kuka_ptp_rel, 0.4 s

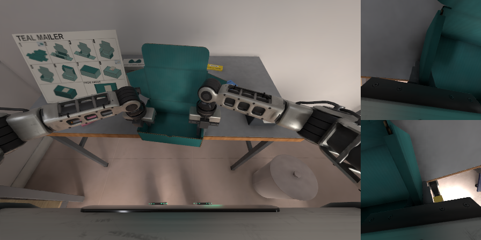R joints 53 27 -76 94 67 -91 71, 380 -87 25, -16 2 -99, -13 -99 0, 10. L joints 52 41 -79 105 49 -76 57, 428 149 20, 21 -3 -98, -13 -99 0, 9. Torso joints 457. Base. Head 0 56. Camera 110 0 518, 56 0 -83, 0 -100 0

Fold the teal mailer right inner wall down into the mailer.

R: PTP_REL {A1 -0.14, A2 -0.07, A3 -0.07, A4 -0.32, A5 -0.14, A6 0.23, A7 -0.20}
R: GRIP(8.3)
L: GRIP(6.9)
